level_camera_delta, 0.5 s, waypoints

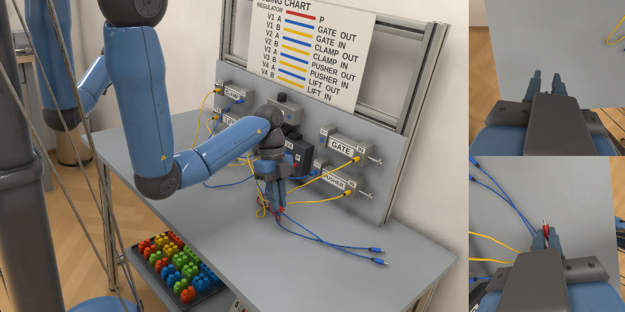R 159 595 855, 20 94 -29, -83 0 -56, 12. L -306 574 1356, 30 94 17, 48 0 -88, 25. Base. Camera 702, 4 48 88, 100 -8 0

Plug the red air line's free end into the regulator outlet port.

R501438627501397500489 L500500500 B500500500
